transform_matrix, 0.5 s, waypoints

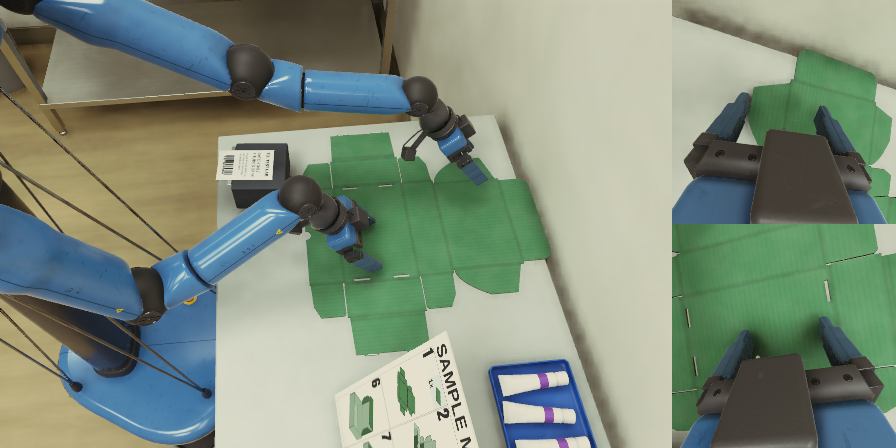R 599 -54 901, 58 0 -81, 0 -100 0, 94. L 840 110 926, 61 -15 -78, 1 -98 20, 94. Base. Camera 482 -560 1827, 5 51 -86, 100 -9 0
right matrix: 0.815 0.002 0.580 0.599 0.002 -1.000 0.001 -0.054 0.580 0.000 -0.815 0.901; gripper: 0.094
left matrix: 0.789 0.014 0.614 0.840 0.133 -0.980 -0.149 0.110 0.599 0.199 -0.775 0.926; gripper: 0.094
base: 0.000 0.000 0.000

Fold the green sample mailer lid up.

right matrix: 0.825 0.013 0.564 0.599 0.009 -1.000 0.009 -0.054 0.564 -0.002 -0.826 0.889
left matrix: 0.776 0.011 0.631 0.842 0.094 -0.991 -0.099 0.114 0.624 0.136 -0.770 0.908
